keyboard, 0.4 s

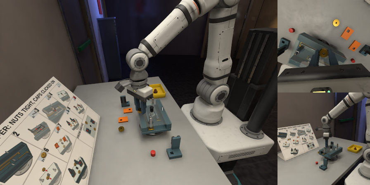R -14 361 461, 1 100 0, -68 1 74, 26. Base. Camera 474, -3 51 86, 100 6 0

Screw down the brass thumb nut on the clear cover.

> s1 e8 z13
